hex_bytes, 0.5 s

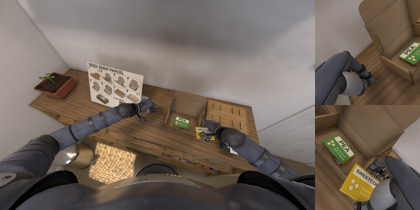R 271 622 227, -1 100 -6, 3 6 100, 68, tips 16 5 124, 21 88 125, 4 88 125, -13 88 121, -27 85 109. L -29 611 360, 29 95 8, -60 25 -76, 0, tips 12 -50 121, 21 -47 124, 5 -53 125, -13 -50 121, -28 -53 109. Base. Head 0 56. Camera 1549, 0 83 56, 100 0 0

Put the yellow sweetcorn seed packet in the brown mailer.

B1492B81A7E67FC8AB72B800800800800800800800800800800800800800800800800800800800800800FFF800800800800800800800800800800800800800800800800800800800800
